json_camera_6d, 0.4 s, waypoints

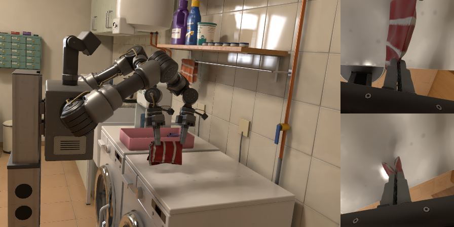R 54 127 1502, -18 98 -11, 35 -4 -93, 3. L -55 127 1462, 8 100 -2, 36 -5 -93, 4. Base. Camera 1375, 8 -98 -18
{"right": {"position": [0.054, 0.127, 1.502], "rotation": [0.919, 0.206, 0.337, 0.353, -0.043, -0.935], "gripper": 0.003}, "left": {"position": [-0.055, 0.127, 1.462], "rotation": [0.930, -0.071, 0.360, 0.357, -0.051, -0.933], "gripper": 0.004}, "base": [0.000, 0.000, 0.000]}

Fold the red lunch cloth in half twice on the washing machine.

{"right": {"position": [0.056, 0.143, 1.481], "rotation": [0.930, 0.199, 0.310, 0.348, -0.197, -0.917], "gripper": 0.000}, "left": {"position": [-0.054, 0.143, 1.440], "rotation": [0.925, -0.066, 0.374, 0.354, -0.204, -0.913], "gripper": 0.005}, "base": [0.000, 0.000, 0.000]}
